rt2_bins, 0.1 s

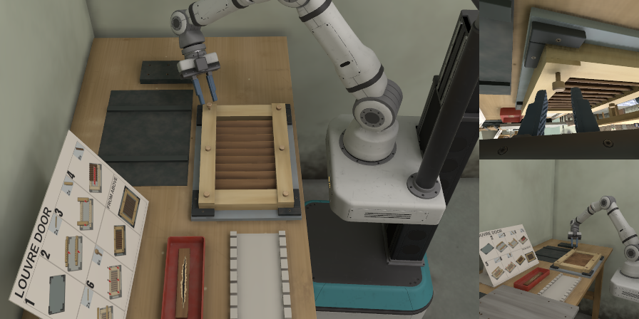R 526 -50 70, -31 66 -69, -90 -43 0, 27. Base. Camera 374 1135 1175, 3 -66 -75, -100 -5 0

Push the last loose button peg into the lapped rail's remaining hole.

0 128 128 129 116 122 128 193 128 128 128
